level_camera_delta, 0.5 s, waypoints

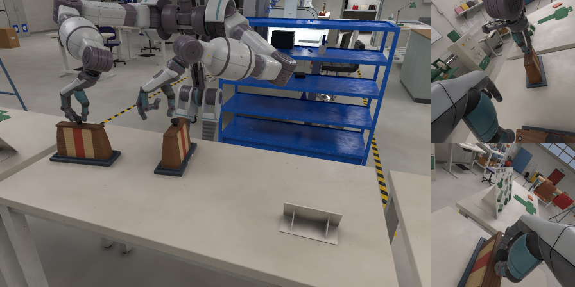R -534 442 1129, 1 100 -1, -96 1 28, 25, tips 21 35 153, 34 80 155, 9 79 154. L -207 392 1030, 0 100 0, 94 0 35, 46, tips 21 -13 152, 22 -103 153, 9 -54 92. Base. Camera 627, 0 44 90, 100 -1 0

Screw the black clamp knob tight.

R500501500501506501485t503524492i498487496m500489495 L500500500500500500499t500500500m500500500 B500500500
